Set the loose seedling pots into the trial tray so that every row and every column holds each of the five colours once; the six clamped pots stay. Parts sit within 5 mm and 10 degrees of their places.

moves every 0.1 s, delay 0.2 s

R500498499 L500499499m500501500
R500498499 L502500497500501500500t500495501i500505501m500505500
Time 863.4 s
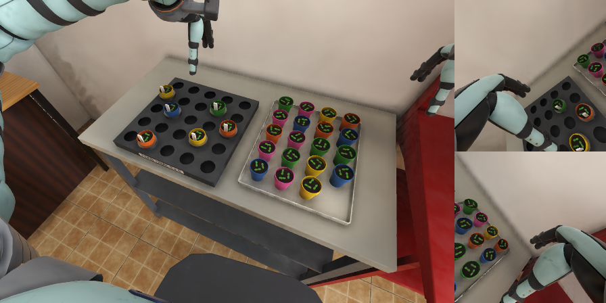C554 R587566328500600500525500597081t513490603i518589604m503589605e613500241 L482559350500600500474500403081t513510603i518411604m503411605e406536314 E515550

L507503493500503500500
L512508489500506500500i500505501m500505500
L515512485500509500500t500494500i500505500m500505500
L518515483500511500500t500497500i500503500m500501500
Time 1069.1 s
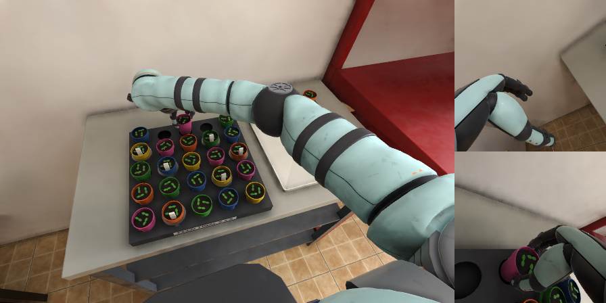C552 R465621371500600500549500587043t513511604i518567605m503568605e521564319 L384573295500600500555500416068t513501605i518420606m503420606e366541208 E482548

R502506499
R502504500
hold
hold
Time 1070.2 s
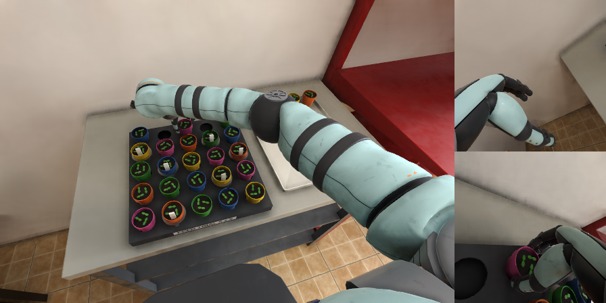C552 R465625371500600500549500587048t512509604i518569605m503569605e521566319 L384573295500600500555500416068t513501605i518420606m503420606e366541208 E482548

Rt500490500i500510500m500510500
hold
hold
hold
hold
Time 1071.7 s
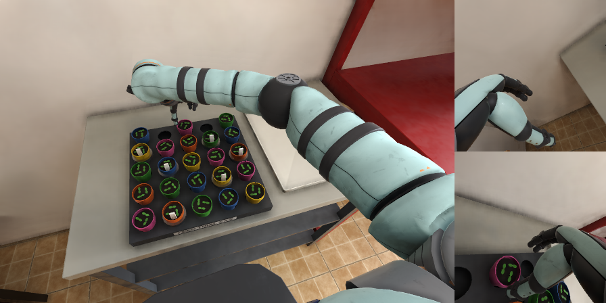C552 R468610372500600500549500587068t512499604i518579605m503580605e527558323 L384574295500600500555500416068t513501605i518420606m503420606e366541209 E482548

R546489515
R548495516
R548498516
R548499516
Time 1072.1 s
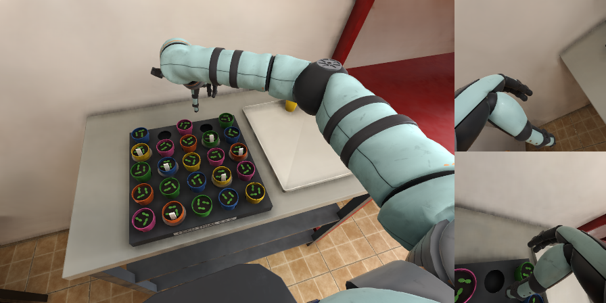C552 R487605380499600500549500587068t512499604i518579605m503580605e544556327 L384574295500600500555500416068t513501605i518420606m503420606e366541208 E482548

R548498516
R549498517
R549498518e531497497
R549499518
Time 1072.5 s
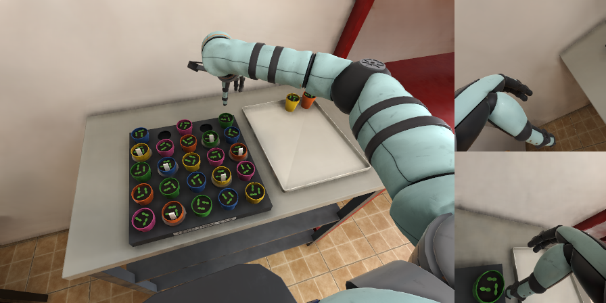C552 R508605387500600500549500587068t512499604i518579605m503580605e561556327 L384574295500600500555500416068t513501605i518420606m503420606e366541208 E482548

R549499518
R548497518
R548498517
R548499517
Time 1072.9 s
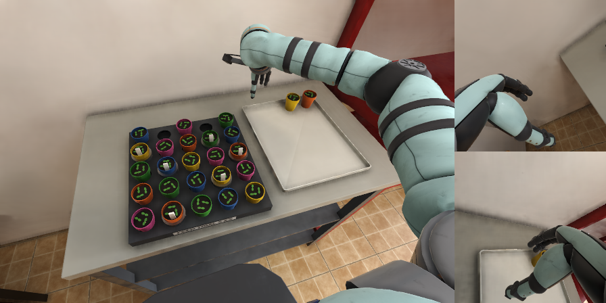C552 R529604396500600499549501587068t512499604i518579605m503580605e574554324 L384573295500600500555500416068t513501605i518420606m503420606e365541208 E482548

R548499518
R547498518
R546499517
R543499516e505498498
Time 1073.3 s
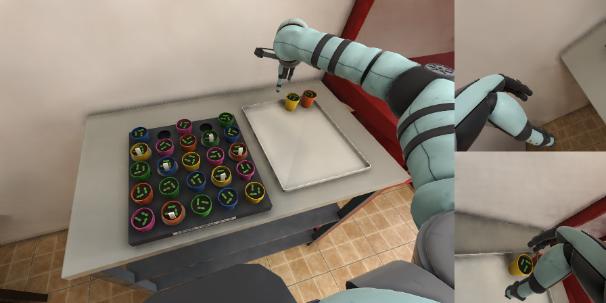C552 R551604405500600499549501587068t512499604i518579605m503580605e582554322 L384573295500600500555500416068t513501605i518420606m503420606e365541208 E482548

R541501513
R538504511
R532510510
R525515509
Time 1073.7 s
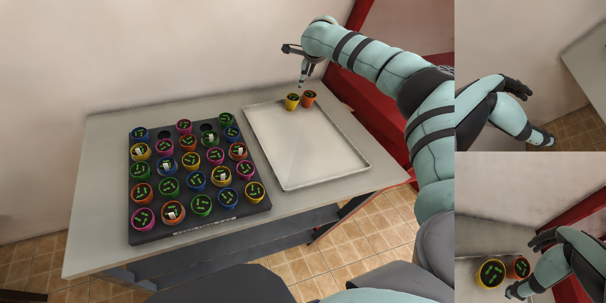C552 R569606412499600499549501587068t512499604i518579605m503580605e584555321 L384573295500600500555500416068t513501605i518420606m503420606e365541208 E482548

R517520506
R510523503
R504523501
R501519499
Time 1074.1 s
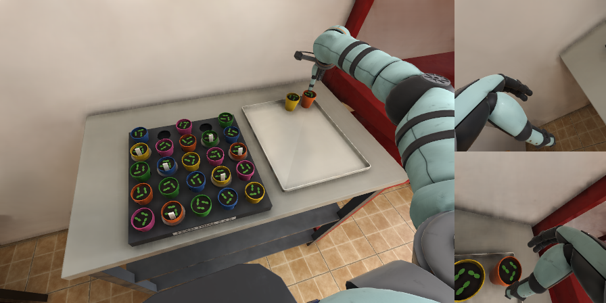C552 R577615415499600499549501587068t512499604i518579605m503580605e580560321 L384573295500600500555500416068t513501605i518420606m503420606e365541208 E482548

R501515498
R501513498
R500509498
R499506498
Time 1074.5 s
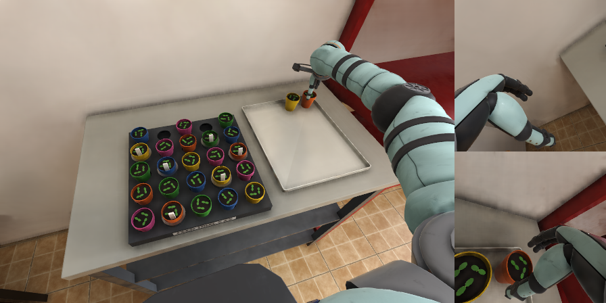C552 R578623415500600500549501587068t512499604i518579605m503580605e577564322 L384573295500600500555500416068t513501605i518420606m503420606e365541208 E482548

hold
R500500498
hold
hold
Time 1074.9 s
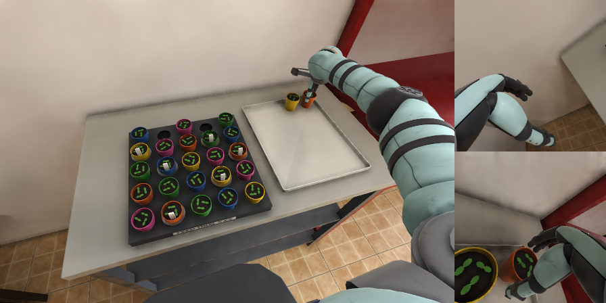C552 R578625415500600500549500587068t512499604i518579605m503580605e576565322 L384573295500600500555500416068t513501605i518420606m503420606e365541208 E482548

hold
hold
hold
R500497498
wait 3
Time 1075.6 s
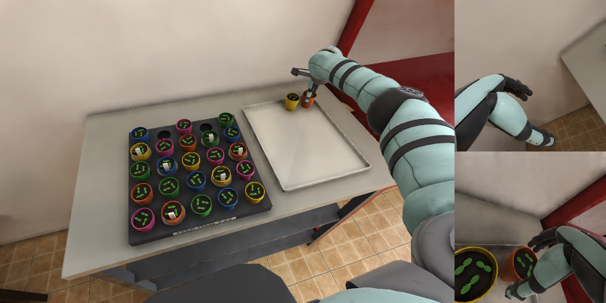C552 R578625415500600500549500587068t512499604i518579605m503580605e577565322 L384573295500600500555500416068t513501605i518420606m503420606e365541208 E482548

Rt501505500i500496500m500495500
hold
Rt500505500i500496500m500495500
Rt500505500i500496500m500495500
Rt500505500i500496500m500495500
Rt500505500i500495500m500495500
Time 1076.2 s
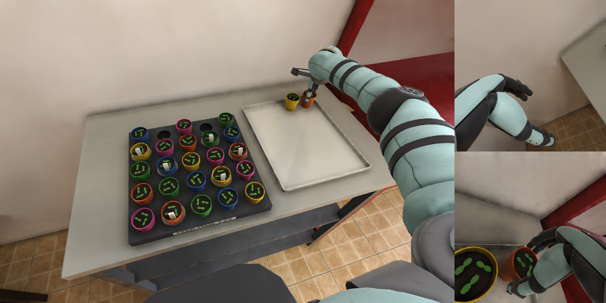C552 R578625415500600500549500587057t513504604i518575605m503574605e577565322 L384573295500600500555500416068t513501605i518420606m503420606e365541208 E482548

Rt500505500i500495500m500495500
Rt500504500i500495500m500495500
Rt500504500i500495500m500495500
Rt500501500i499500500m500499500
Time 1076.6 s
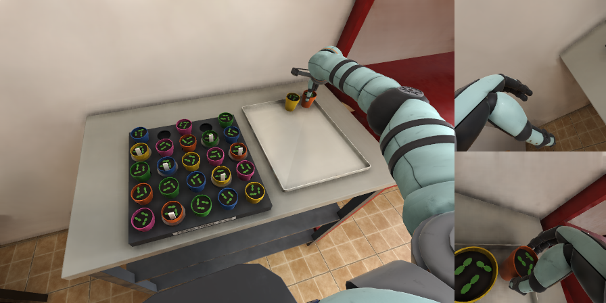C552 R578625415500600500549500587046t513509605i518568606m503567606e577565322 L384573295500600500555500416068t513501605i518420606m503420606e365541208 E482548

Rt500507500i499497500m500499500
Rt501514499i499493499m500497499
Rt501518498i500490499m500495499
Ri500490499
Rt500517497i500488498m500493498
hold
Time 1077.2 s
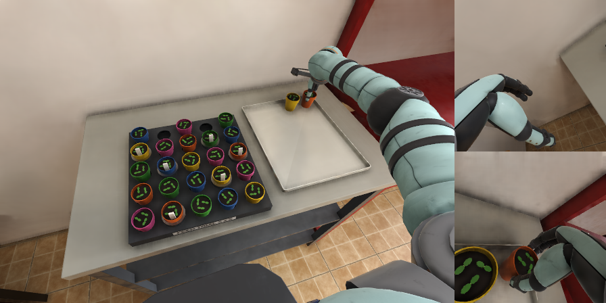C552 R578625415500600500549500587044t513511605i518568605m503567605e577565322 L384573295500600500555500416068t513501605i518420606m503420606e365541208 E482548

hold
R500492498t501517497
R500485498
R500479498
